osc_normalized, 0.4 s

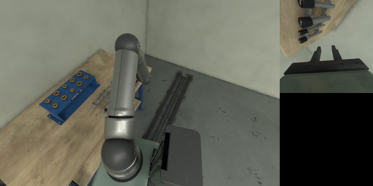R 193 -637 131, 66 -66 -36, 69 34 64, 37. Base. Camera -50 78 827, 14 -58 -80, -97 -24 0

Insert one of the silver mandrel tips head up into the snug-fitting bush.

[0.005, 0.040, -0.083, -0.238, 0.198, 0.361, 0.34, 0.000, 0.000, 0.000]
